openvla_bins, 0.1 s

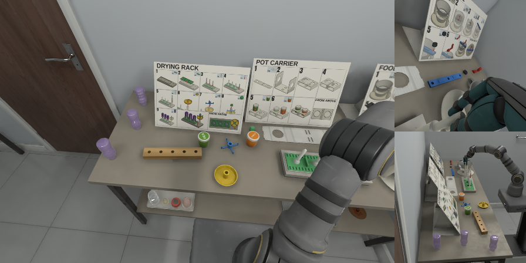R 636 30 622, 0 64 77, 96 -22 19, 0, tips 5 31 105, 19 45 106, 6 37 59. Base. Head 5 50. Camera 679, 0 -64 -77

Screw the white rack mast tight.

128 128 128 128 128 128 1 128 128 128 127 128 128 128 128 128 128 128 128 128 128
